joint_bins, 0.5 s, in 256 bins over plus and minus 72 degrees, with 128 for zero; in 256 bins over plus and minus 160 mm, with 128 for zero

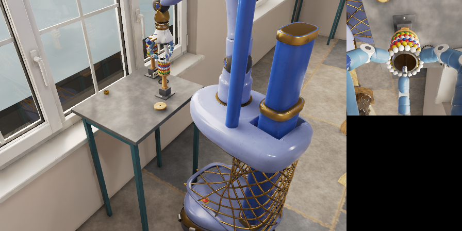R joints 32 7 56 118 -7 58 48, 389 126 998, 0 0 -100, 94 -35 0, 48, tips 0 -32 134, 28 16 135, -28 15 135. Torso joints 499. Base. Camera -609 891 1609, 62 -51 -60, -64 -76 -2

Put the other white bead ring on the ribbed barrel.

128 129 128 129 127 127 129 60 128 121 132 138 132 135 120 135 134 128 128 128 128
